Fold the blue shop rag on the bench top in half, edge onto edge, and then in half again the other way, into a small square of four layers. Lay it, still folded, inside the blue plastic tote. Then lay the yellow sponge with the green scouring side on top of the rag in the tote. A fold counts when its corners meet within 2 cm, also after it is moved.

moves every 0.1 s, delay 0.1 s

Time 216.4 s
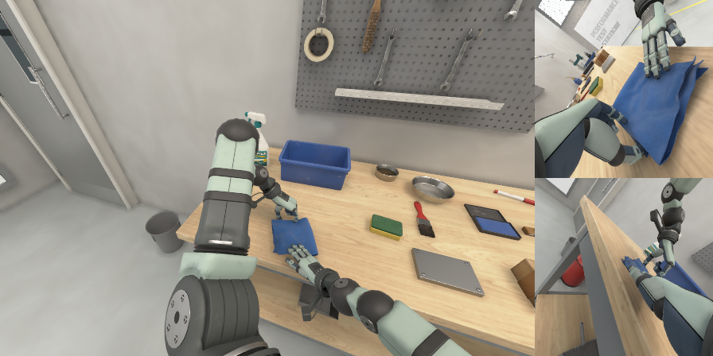C537 R529657330487597520467477591025t546587563i523621581m504629586r485623580e577588241 L521646377508600498404508528026t512487604i513435605m505463562r492466556e488552346

L500503498502500505500
hold
R499497498m499497503
R499493498 L497502499t501501500
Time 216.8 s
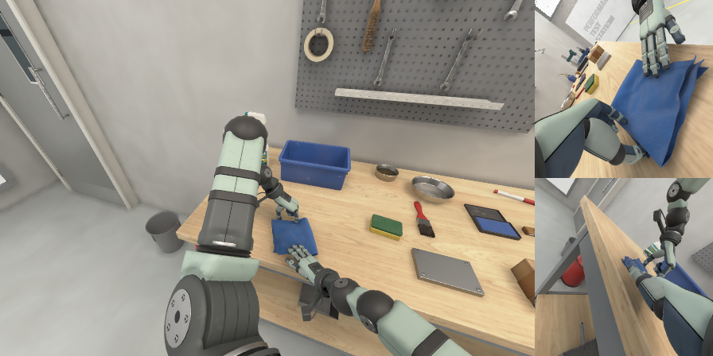C537 R529657330487597520467477591025t546587563i523621581m504629586r485623580e577588242 L521646376502600500404502528027t513489605i513436605m505463562r492466556e492550344

R500490498
R501489498m500499500 Lt500501500
R500489497m500502498 Lt500497500i501503500
R499491497 Lt500492499i501508499m500500498r500500498
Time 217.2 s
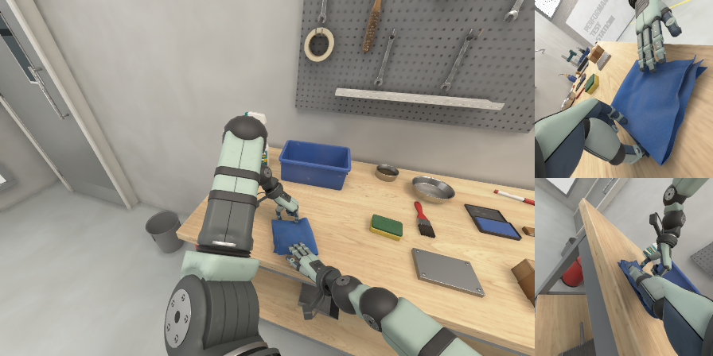C537 R530653329487597519467477592023t546587563i523621581m503626588r485623580e578585241 L521646376502600500404502528027t513488604i513435605m505463562r492466556e492550344

Rm501503498 Lt500488498i501512498m500500497
R500498499 Lr500500497
Lt500494499i500506499m500500497
Lt500498501i500501501m500500497r500500498
